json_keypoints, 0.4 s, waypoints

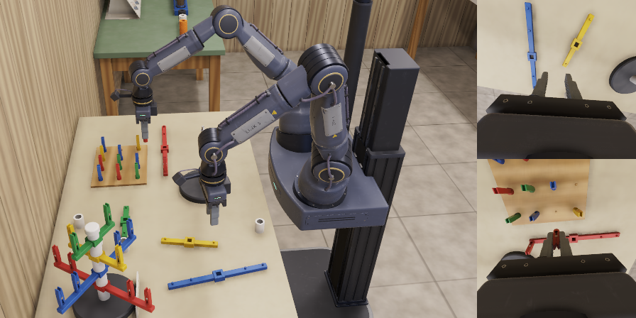R 588 -178 111, 1 0 -100, 1 -100 0, 12. L 398 293 151, 0 0 -100, 16 -99 0, 34. Base. Camera 480 1306 1071, -12 -80 -59, -99 12 3
{"right": {"points": [586.3, -178.1, 231.5, 587.4, -162.5, 111.4, 587.8, -194.1, 111.5]}, "left": {"points": [397.5, 293.3, 271.3, 401.9, 266.6, 151.3, 393.4, 319.8, 151.3]}, "base": [0.0, 0.0, 0.000]}

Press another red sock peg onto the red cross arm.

{"right": {"points": [527.4, -142.2, 197.1, 527.7, -131.8, 77.2, 527.9, -151.8, 77.1]}, "left": {"points": [398.3, 293.6, 271.3, 402.1, 266.4, 151.4, 394.1, 319.8, 151.2]}, "base": [-0.2, 0.1, -0.001]}
